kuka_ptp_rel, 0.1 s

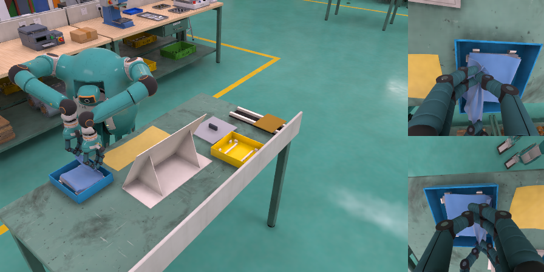R joints 113 23 -98 77 108 -73 -76, 471 50 117, 6 -4 -100, -84 53 -7, 0, tips 0 0 142, 12 -6 142, -12 -4 145. L joints 98 51 -91 85 -80 72 20, 529 156 97, 6 -4 -100, 84 -53 7, 0, tips 0 7 145, 12 -4 146, -12 -3 146. Torso joints 486. Base. Camera 1614 767 1052, -82 -9 -57, -10 99 0

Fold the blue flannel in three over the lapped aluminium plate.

R: PTP_REL {A1 -1.82, A2 0.20, A3 0.15, A4 -2.46, A5 -0.11, A6 0.13, A7 -2.80}
R: GRIP(0.4)
L: PTP_REL {A1 -0.39, A2 -3.15, A3 0.05, A4 -5.25, A5 0.80, A6 1.18, A7 -2.22}
